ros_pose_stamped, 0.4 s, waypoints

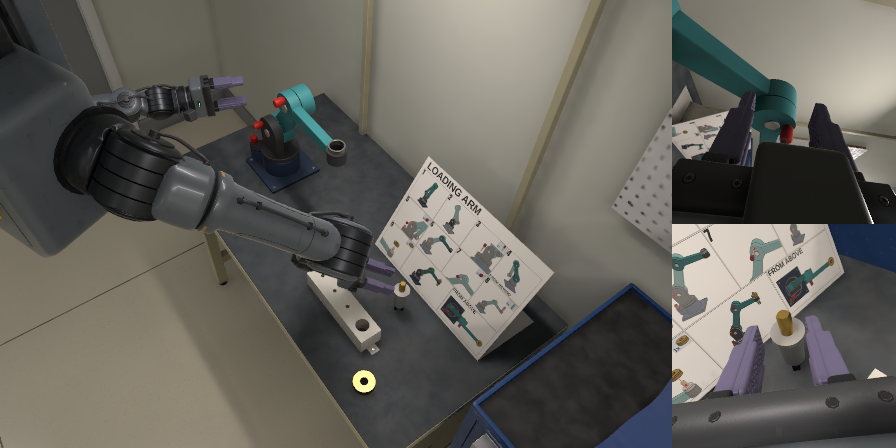R 426 -458 129, 43 -80 -42, -88 -47 0, 41. L 587 99 344, 74 -68 0, 0 0 100, 53. Base. Camera -240 -755 1264, 51 34 -79, 56 -83 0
right_pose: {position: {x: 0.4262, y: -0.4576, z: 0.1286}, orientation: {x: 0.723, y: -0.434, z: 0.462, w: 0.275}}
right_gripper: {position: 0.0406}
left_pose: {position: {x: 0.5869, y: 0.0989, z: 0.3441}, orientation: {x: 0.647, y: 0.284, z: 0.284, w: 0.648}}
left_gripper: {position: 0.0530}
base: {forward: 0.0000, left: 0.0000, turn_left: 0.000}

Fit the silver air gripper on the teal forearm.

right_pose: {position: {x: 0.4419, y: -0.4869, z: 0.1126}, orientation: {x: 0.723, y: -0.434, z: 0.462, w: 0.275}}
left_pose: {position: {x: 0.5870, y: 0.0989, z: 0.3441}, orientation: {x: 0.647, y: 0.284, z: 0.284, w: 0.648}}
